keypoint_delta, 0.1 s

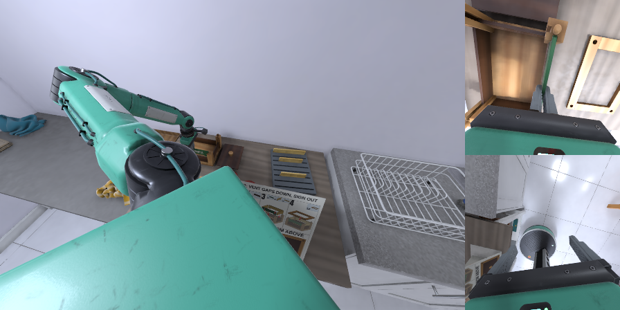R 495 460 -160, 0 100 0, 21 0 -98, 110. L -232 649 621, -1 100 0, -25 0 -97, 5. Base. Head 58 48. Camera 753, 0 75 67, 100 0 0

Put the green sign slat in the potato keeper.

R500500500 L500509500501501505499501496 B500500500 E499500
